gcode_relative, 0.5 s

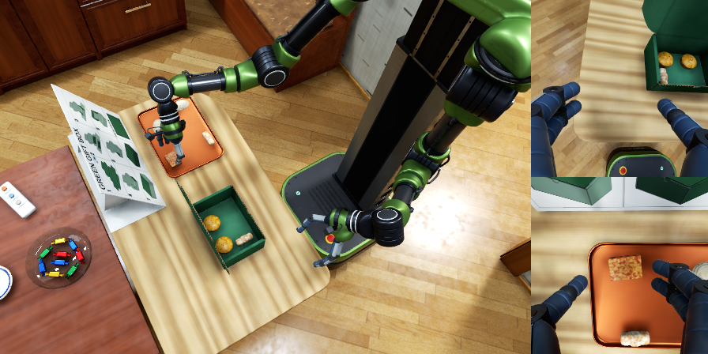R 663 -291 96, 17 2 -98, 7 -100 -1, 74, tips 0 -46 146, 12 45 147, -12 45 147. L 479 242 204, 64 -9 -76, -7 -100 6, 89, tips 0 54 146, 12 -53 147, -12 -52 147. Base. Camera 848 448 1319, -30 -36 -88, -85 53 7

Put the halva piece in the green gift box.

T1 G91 G1 X-0.9 Y-0.7 Z-0.2 A0.0 B0.0 C0.0 S75.4
T2 G91 G1 X-0.1 Y0.0 Z0.1 A0.0 B0.0 C0.0 S89.2
